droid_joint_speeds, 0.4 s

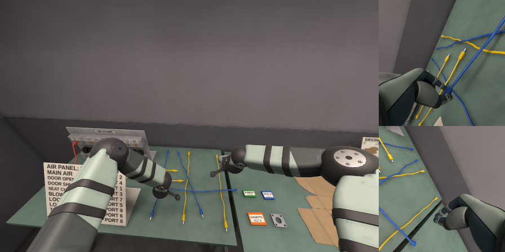R joints 113 22 52 100 48 22 -28, 572 -121 1025, 5 -13 -99, 98 18 3, 0, tips 12 36 104, 14 44 105, 6 38 53, -8 36 47. L joints 105 12 31 104 47 36 -1, 507 196 898, 0 25 -97, -100 -6 -2, 3, tips 13 -27 105, 14 -48 106, 5 -38 53, -8 -36 47. Torso joints 844. Base. Camera 144 9 1594, 81 9 -58, 11 -99 0

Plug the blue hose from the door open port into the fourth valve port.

[0.00, 0.00, 0.00, 0.00, 0.00, 0.00, 0.00, 1.00, 0.000, 0.000, 0.000, 0.000, 0.000, 0.000, 0.000, 0.000, 0.000, 0.000, 0.000, 0.000, 0.14, 0.06, -0.10, -0.06, -0.08, -0.11, -0.27, 1.00, 0.000, 0.000, 0.000, 0.000, 0.000, 0.000, 0.000, 0.000, 0.000, 0.000, 0.000, 0.000, 0.000, 0.000, 0.000, 0.000]
